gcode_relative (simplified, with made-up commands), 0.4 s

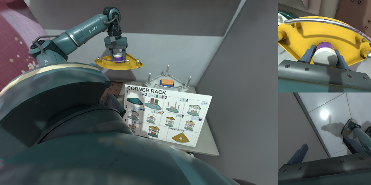R 32 -376 443, 1 -3 -100, -53 85 -3, 110. L 319 562 1118, 0 0 -100, -68 74 0, 58. Base. Head 52 46. Camera 80 63 1390, 43 55 -72, 78 -62 0

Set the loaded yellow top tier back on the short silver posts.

T2 G91 G1 X45.0 Y-47.2 Z3.7 A0.0 B0.0 C0.0 S48.3
